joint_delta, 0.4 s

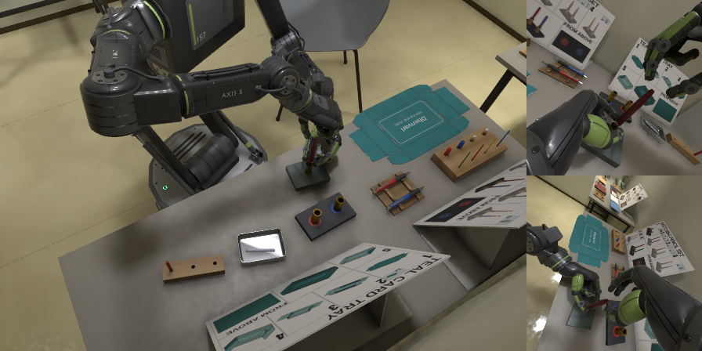R joints 115 42 -112 110 90 -46 28, 481 -82 928, 0 0 -100, 72 70 0, 27, tips 15 26 125, 24 68 126, 6 68 125, -10 41 66, -21 39 59. L joints 18 14 -35 104 44 -35 58, 481 -74 809, 1 -95 -31, -100 0 0, 6, tips 15 -31 124, 16 -62 125, 7 -44 74, -10 -40 66, -21 -39 59. Torso joints 312. Base. Camera 714 -633 1640, -31 45 -84, 80 60 3

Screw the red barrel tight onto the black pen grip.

R474502487509456521523499t500500500i500500500m500500500r500500500l501501499 L500500500500500500500501t500500500i500499501r500500500l500500501 B500500500
